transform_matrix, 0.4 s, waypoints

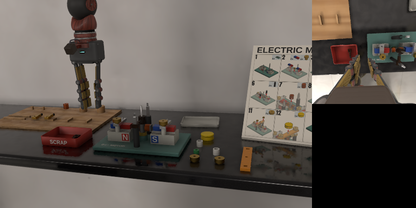R 462 -334 135, 0 0 -100, -28 -96 0, 28. Camera -516 -565 376, 97 4 -26, 3 -100 -5
matrix: 0.960 -0.279 0.004 0.462 -0.279 -0.960 0.001 -0.334 0.003 -0.002 -1.000 0.135; gripper: 0.028

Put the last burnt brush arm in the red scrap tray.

matrix: 0.960 -0.280 -0.002 0.388 -0.280 -0.960 -0.003 -0.468 -0.001 0.004 -1.000 0.151
